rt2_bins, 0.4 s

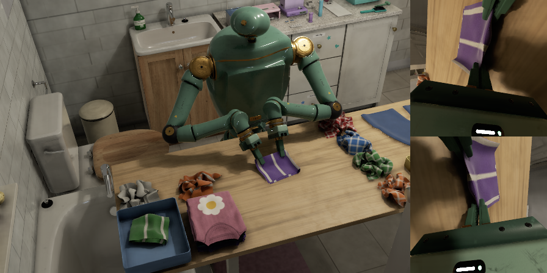R 466 -88 29, 61 29 -73, 74 13 67, 4. L 447 12 28, 67 -6 -74, -74 -13 -66, 3. Base. Camera 1736 -583 1243, -77 16 -62, 26 96 -7

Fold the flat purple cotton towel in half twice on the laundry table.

0 126 127 127 129 126 130 244 127 128 127 128 125 128 246 128 128 128
